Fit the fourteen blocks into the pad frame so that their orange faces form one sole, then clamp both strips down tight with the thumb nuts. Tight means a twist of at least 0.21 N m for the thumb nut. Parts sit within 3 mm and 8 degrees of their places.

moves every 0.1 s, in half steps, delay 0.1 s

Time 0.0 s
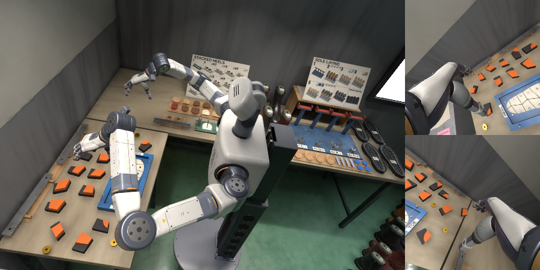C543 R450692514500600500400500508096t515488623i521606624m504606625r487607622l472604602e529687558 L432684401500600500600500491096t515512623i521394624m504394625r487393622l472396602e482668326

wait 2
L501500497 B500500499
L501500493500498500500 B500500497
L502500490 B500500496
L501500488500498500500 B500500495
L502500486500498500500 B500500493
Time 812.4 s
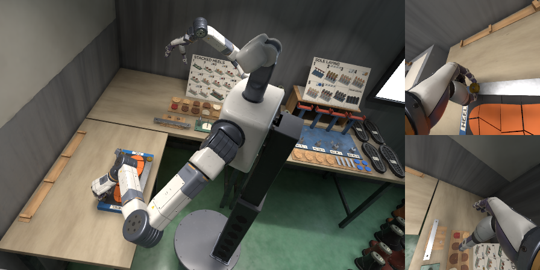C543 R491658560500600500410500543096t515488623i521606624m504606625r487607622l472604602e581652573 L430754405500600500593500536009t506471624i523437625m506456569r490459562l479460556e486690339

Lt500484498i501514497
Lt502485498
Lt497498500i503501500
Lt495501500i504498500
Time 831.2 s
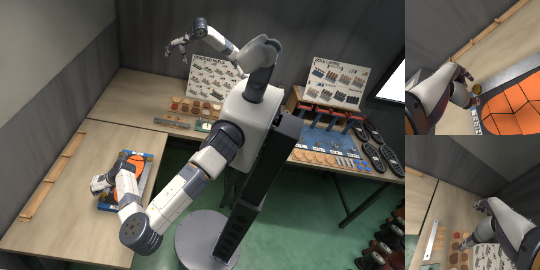C543 R491658560500600500410500543096t515488623i521606624m504606625r487607622l472604602e581652573 L430749406499600500600501503028t515483624i515424626m507457574r490460566l479461560e486681331

L498504496500464500500
L496506497500464500500
L496508497497466499500e491522527
L498510496499470498500
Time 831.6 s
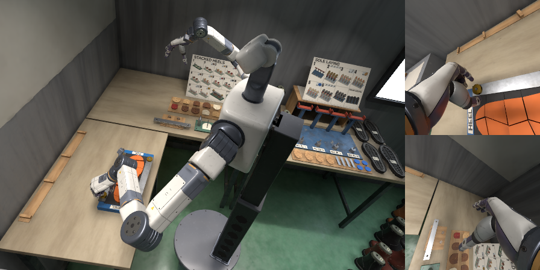C543 R491658560500600500410500543096t515488623i521606624m504606625r487607622l472604602e581652573 L429750405499600500596500528028t515483624i515424626m507457574r490460566l479461560e485686336

L499510498500476500500
L499510498500482500500
L500512500500488500500
L498510501500492500500
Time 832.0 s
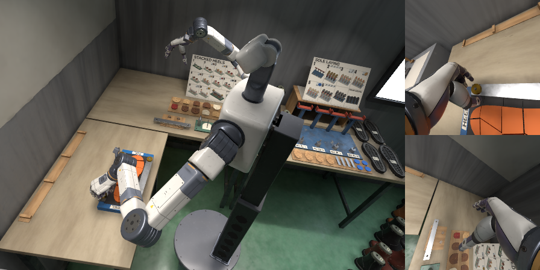C543 R491658560500600500410500543096t515488623i521606624m504606625r487607622l472604602e581652573 L429752404500600500591500541028t515483624i515424626m507457574r490460566l479461560e485689339

L498508501
L498504501
L500504500
hold
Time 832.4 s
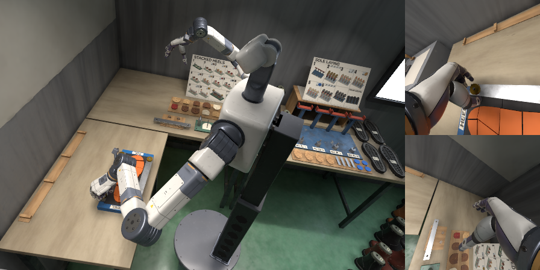C543 R491658560500600500410500543096t515488623i521606624m504606625r487607622l472604602e581652573 L429754404500600500590500543028t515483624i515424626m507457574r490460566l479461560e485690340

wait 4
L502500499t500496500i500506500
L504500498
L504500498t500496500i500506500
Lt500496500i500506500
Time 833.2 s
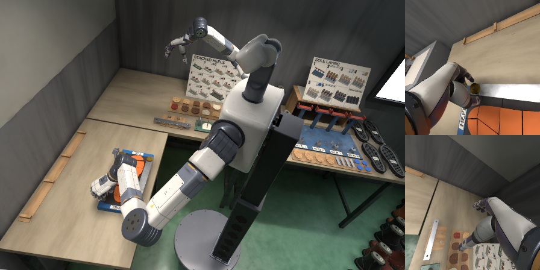C543 R491658560500600500410500543096t515488623i521606624m504606625r487607622l472604602e581652573 L430754404500600500590500543022t515480624i515429626m507457574r490460566l479461560e485690339

Li500506500
Lt500496500i500506500
Lt500496500i500506500
Lt500496500i500502499
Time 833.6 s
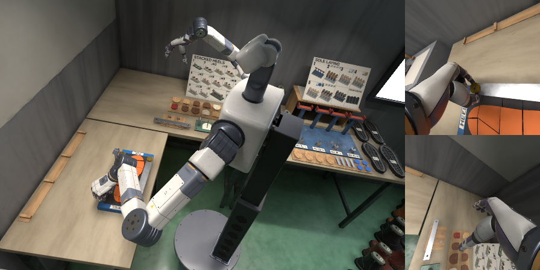C543 R491658560500600500410500543096t515488623i521606624m504606625r487607622l472604602e581652573 L430754404500600500590500543015t515476624i515435626m507457574r490460566l479461560e485690339

L503500501t500499500i501505499
Lt500495499i501509498m500500499r500500498l500500499
Lt501490498i502513497m500500497r500500497l500500497
Lt501484495i503520493r500500497l501500497
Lt502476492i505526489m500500497r500500497
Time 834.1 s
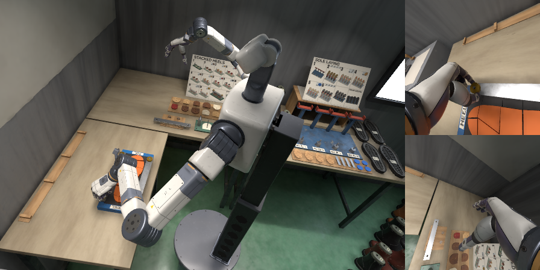C543 R491658560500600500410500543096t515488623i521606624m504606625r487607622l472604602e581652573 L430754404500600500590500543013t515474624i515436626m507457573r490460564l479461559e485690339

Li505526489m500500497r500500497l501499498
L501500502m500500497r500500497l500500498
L500500504500502500500i501526489m500500497r500500497l500500498
Lm500500497r500499497l500500498
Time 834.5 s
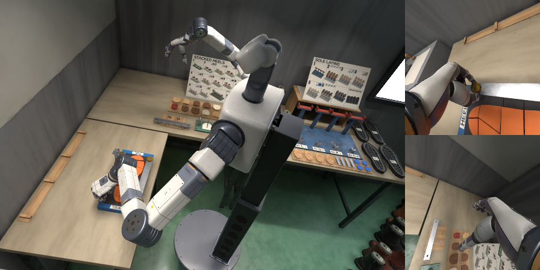C543 R491658560500600500410500543096t515488623i521606624m504606625r487607622l472604602e581652573 L430754404500600500590500543012t516474624i518437626m507457568r490460560l479460555e485690339

hold
Lm500500497r500499498l500499498
hold
hold
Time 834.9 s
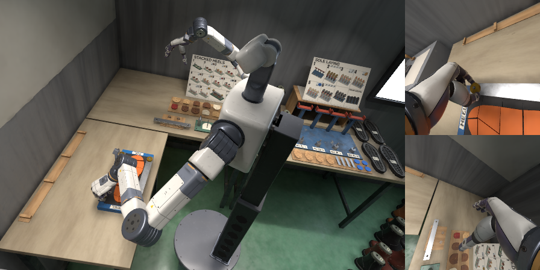C543 R491658560500600500410500543096t515488623i521606624m504606625r487607622l472604602e581652573 L430754404499600500591501542012t515474624i515437626m507457565r490459558l479460553e485690339

Lm500499499r500499499l500499499
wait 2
L503500501500506500500m500499499r500499499
L503500501500510500500
L503500501500514500500
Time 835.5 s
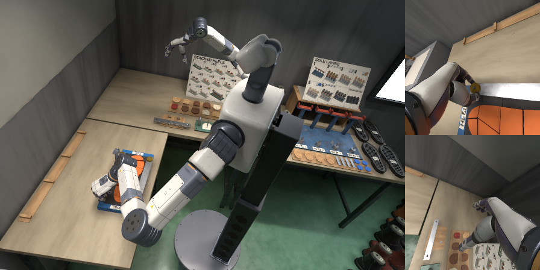C543 R491658560500600500410500543096t515488623i521606624m504606625r487607622l472604602e581652573 L430754404499600500592501540012t516473624i515437626m507455563r490457556l478458551e485689339

L501500502500514500500
L501500502500514500500
L501500502500514500500
L501500502500514500500
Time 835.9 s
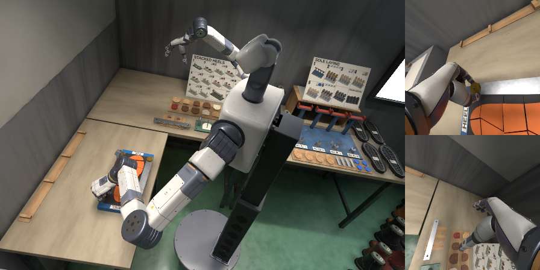C543 R491658560500600500410500543096t515488623i521606624m504606625r487607622l472604602e581652573 L430754404499600500595501532013t517474624i515437626m507455563r490457556l478458551e485688337

L501500502500514500500
L502500504502514499500
L502500504502516499500
L502500504500516500500t497477492
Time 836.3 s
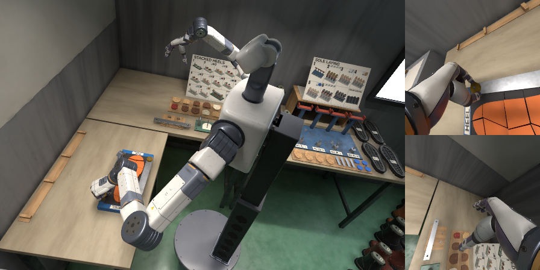C543 R491658560500600500410500543096t515488623i521606624m504606625r487607622l472604602e581652573 L430754404500600500597500523013t519473624i515437626m507455563r490457556l478458551e486686335

L502500504500514500500
L502500504500510500500
L502500504500508500500
L502500504500508500500
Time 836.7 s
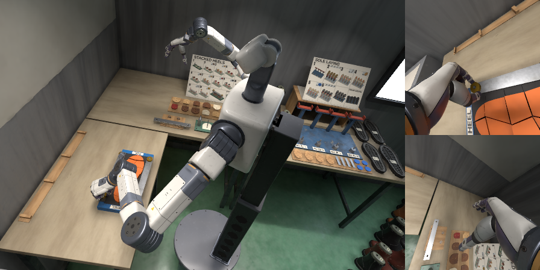C543 R491658560500600500410500543096t515488623i521606624m504606625r487607622l472604602e581652573 L430754404500600500599500516012t519473624i515436626m507455563r490457556l478458551e486685333

Lt495477492
L502500504502506499500
L502500504502506499500
L502500504500506500500
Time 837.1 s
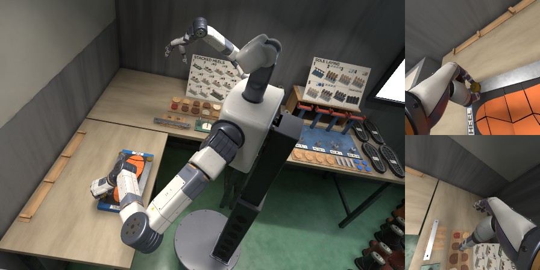C543 R491658560500600500410500543096t515488623i521606624m504606625r487607622l472604602e581652573 L430754404500600500599500512012t519473624i515436626m507455563r490457556l478458551e486684333

L502500504500506500500
L502500504500506500500t494478493i505527489
L502500504500508500500
hold
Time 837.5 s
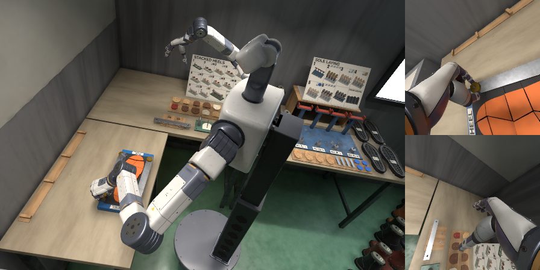C543 R491658560500600500410500543096t515488623i521606624m504606625r487607622l472604602e581652573 L430754404499600500600501509013t519473624i515436626m507455563r490457556l478458551e486683332

L502500504500506500500
L502500504502506499500
L502500504502506499500
L502500504500506500500t493477492
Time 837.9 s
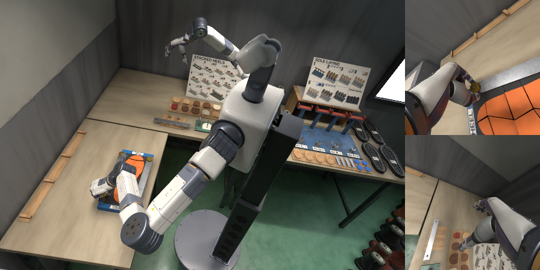C543 R491658560500600500410500543096t515488623i521606624m504606625r487607622l472604602e581652573 L429754404500600500600500506013t518473624i515436626m507455563r490457556l478458551e486683332

L502500504500508500500
L502500504500508500500
L504500503500506500500
L504500503500506500500
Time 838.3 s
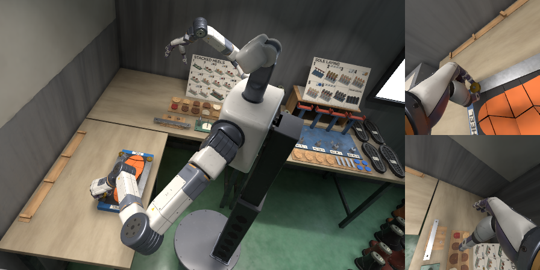C543 R491658560500600500410500543096t515488623i521606624m504606625r487607622l472604602e581652573 L429754404499600500600501502013t518473624i515436626m507455563r490457556l478458551e486682331

L502500504502506499500
L502500504502508499500
L504500503500508500500
hold
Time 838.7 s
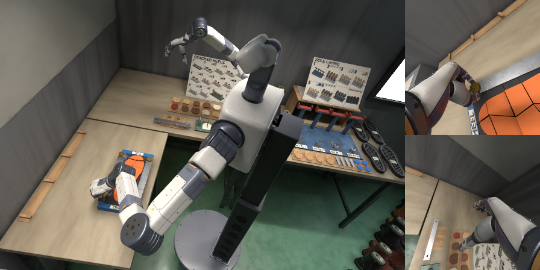C543 R491658560500600500410500543096t515488623i521606624m504606625r487607622l472604602e581652573 L429754404500600500600500499013t518473624i515436626m507455563r490457556l478458551e487681330

L502500504500506500500
L500500500500500500500t492478492i505528488
hold
hold
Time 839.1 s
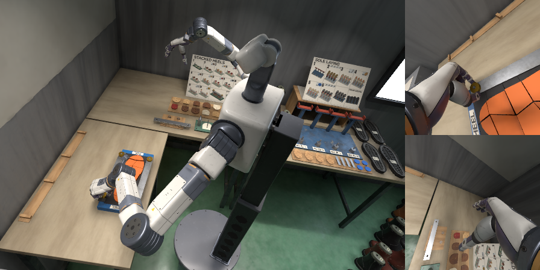C543 R491658560500600500410500543096t515488623i521606624m504606625r487607622l472604602e581652573 L429754404499600500600501499013t518473624i516436626m507455563r490457556l478458551e487681331

L501500502
hold
Lt494484495i502520493
Lt498495499i500506499
Lt500501500i500499500
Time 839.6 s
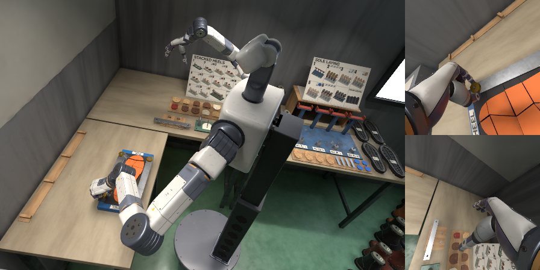C543 R491658560500600500410500543096t515488623i521606624m504606625r487607622l472604602e581652573 L429754404499600500600501499014t517474624i515436626m507455563r490457556l478458551e487681331

Lt500504500i501497500
Lt499505500i501494500m500500501r500500501
Lt498511500i501488499m500501505r500502503l500502504
Lt498506500i500490499m499501506r500502506l500501503
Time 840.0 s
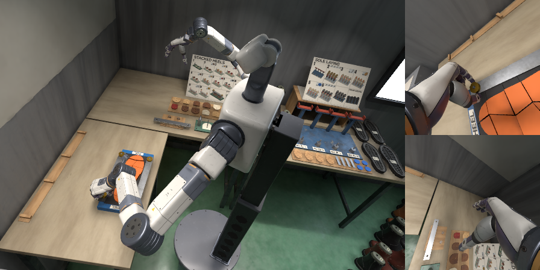C543 R491658560500600500410500543096t515488623i521606624m504606625r487607622l472604602e581652573 L430754404499600500600501498024t517480624i516428626m507455564r490458557l478459552e487681331

Li499495499m499500506r500500504l501502504
Li499500500m500500506r500500502l501502503
Lm500501505r500500502l501502503
Ll500500502
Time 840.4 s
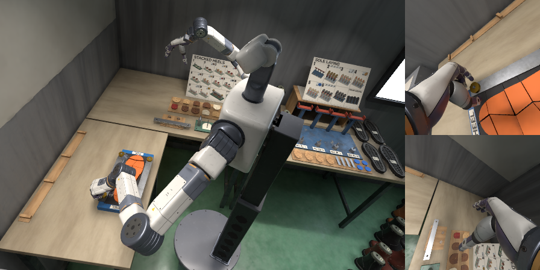C543 R491658560500600500410500543096t515488623i521606624m504606625r487607622l472604602e581652573 L430754404499600500600501498029t516483624i515423625m506456573r490459562l479462557e487681330

L500498500r500500502
L500496500m500500501r500500502l500500501
L500492500l500500501
L500488500r500500502
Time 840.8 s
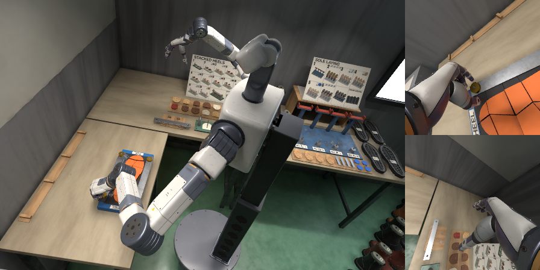C543 R491658560500600500410500543096t515488623i521606624m504606625r487607622l472604602e581652573 L430753404499600500600501498028t515483624i515423625m506457574r490459565l479462559e487681330

L500482500r500501501l500499501
L500480500
L500486500
hold
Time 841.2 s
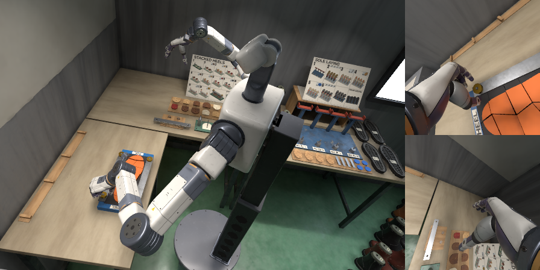C543 R491658560500600500410500543096t515488623i521606624m504606625r487607622l472604602e581652573 L429750404499600500600501498028t515483624i515423625m506457574r490460566l479461560e486680330

hold
Lt500501500i500498500
L500496500t500513500i500486500
L500490500t500525500i500475499
L502478499t500525499i500476498
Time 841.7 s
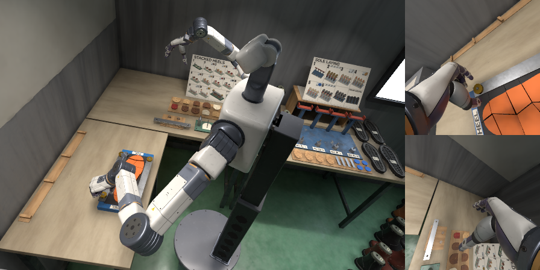C543 R491658560500600500410500543096t515488623i521606624m504606625r487607622l472604602e581652573 L429749404499600500600501498049t515496625i515408626m506457574r490460566l479461560e486679329

L503468496t500516498
L501458488500498500500
L501452475
L504448460500496500500
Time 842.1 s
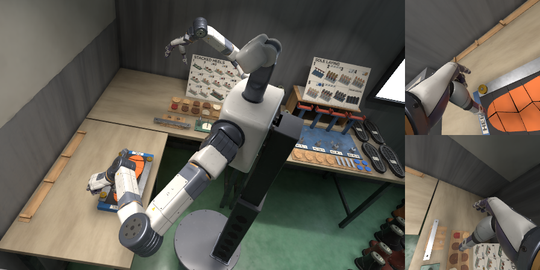C543 R491659560500600500410500543096t515488623i521606624m504606625r487607622l472604602e581652573 L430741402499600500600501499071t515512623i515395624m506457574r490460566l479461560e487674326

L507446447500496500500
L508446440500496500500
L506448441501494497500
L506452445
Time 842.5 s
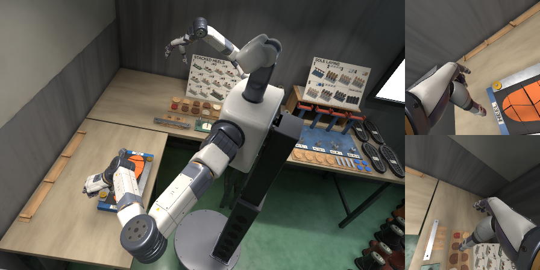C543 R491658560500600500410500543096t515488623i521606624m504606625r487607622l472604602e581652573 L431730390499600500600501502071t515512623i515395624m506457574r490460566l479461560e491660318

L504458455500496500500
L504466464500496500500
L503474471
L503482480
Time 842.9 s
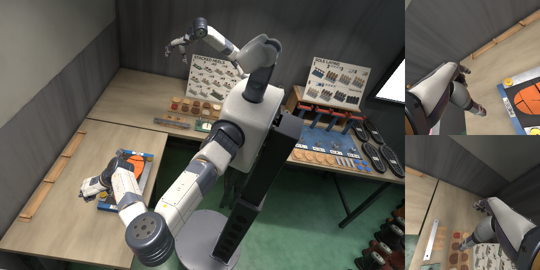C543 R491658560500600500410500543096t515488623i521606624m504606625r487607622l472604602e581652573 L432723383500600500600500505071t515512623i515395624m506457574r490460566l479461560e494650314

L503488487
hold
hold
L500500500
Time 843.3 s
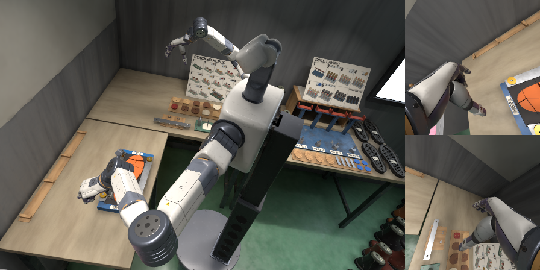C543 R491658560500600500410500543096t515488623i521606624m504606625r487607622l472604602e581652573 L433721381500600500600500505071t515512623i515395624m506457574r490460566l479461560e496645313

hold
hold
hold
hold
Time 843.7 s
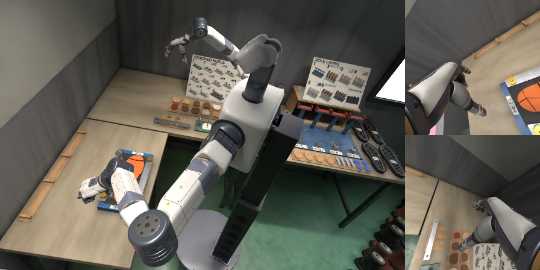C543 R491658560500600500410500543096t515488623i521606624m504606625r487607622l472604602e581652573 L433721381500600500600500505071t515512623i515395624m506457574r490460566l479461560e496645313

hold
hold
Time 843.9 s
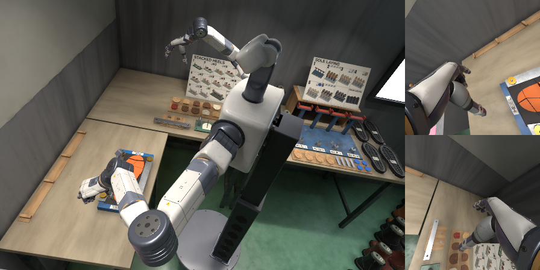C543 R491658560500600500410500543096t515488623i521606624m504606625r487607622l472604602e581652573 L433721381500600500600500505071t515512623i515395624m506457574r490460566l479461560e496645313

hold
hold
hold
hold
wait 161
done
